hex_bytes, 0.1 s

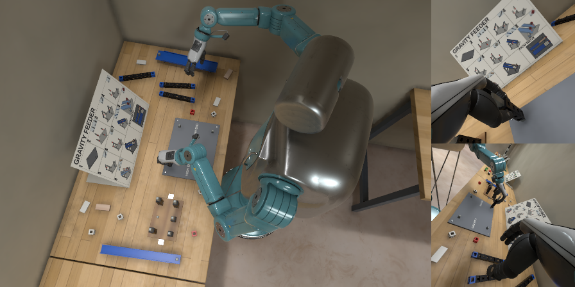R -31 1061 761, 0 100 0, -57 0 -82, 60, tips 15 9 125, 21 84 126, 4 84 125. L -144 1190 374, -6 100 5, 100 6 -5, 8, tips 14 -33 124, 23 -60 126, 4 -53 123. Base. Camera 1282, 4 93 36, 100 -5 0

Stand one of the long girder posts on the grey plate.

80080080080080080060C8008008008008008008008008008017FB7EB8118167E9FFF800800800800800800800800800800800800
